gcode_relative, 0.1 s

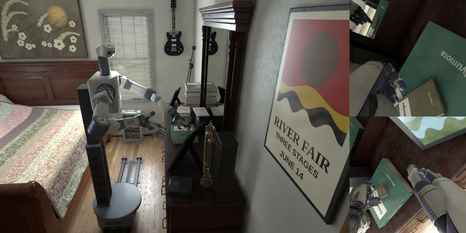R 422 -170 1130, 30 94 -17, 57 -32 -76, 30, tips 55 104 74, 27 143 97, 4 153 102, -18 145 98, -40 123 85. L 651 64 946, 7 34 -94, -98 20 0, 31, tips 15 -15 112, 16 -78 113, 7 -44 74, -10 -40 66, -22 -39 60. Base. Camera 414 -1632 1852, 8 91 -41, 100 -9 -1

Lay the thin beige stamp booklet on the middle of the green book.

T1 G91 G1 X0.0 Y0.0 Z0.0 A0.0 B0.0 C0.0 S29.6
T2 G91 G1 X1.9 Y3.0 Z0.8 A-0.2 B0.1 C-3.8 S36.5
